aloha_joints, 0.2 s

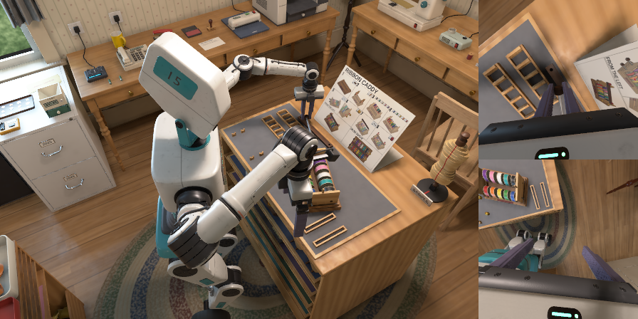R joints -4 137 38 98 -37 105 -146, 326 -296 416, 0 0 -100, 0 -100 0, 128. L joints 99 47 -114 56 105 -80 93, 569 446 67, 0 0 -100, 100 -4 0, 22. Torso joints 345. Base. Camera 174 -797 1212, 3 66 -75, 99 -11 -6
[1.726, 0.822, -1.985, 0.969, 1.830, -1.388, 1.631, 0.17, -0.069, 2.388, 0.659, 1.709, -0.647, 1.833, -2.552, 1.00, 0.345, 0.000, 0.000, 0.000]

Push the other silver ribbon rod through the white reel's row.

[1.729, 0.828, -1.985, 0.986, 1.827, -1.388, 1.641, 0.00, -0.068, 2.387, 0.659, 1.710, -0.647, 1.834, -2.552, 1.00, 0.345, 0.000, 0.000, 0.000]
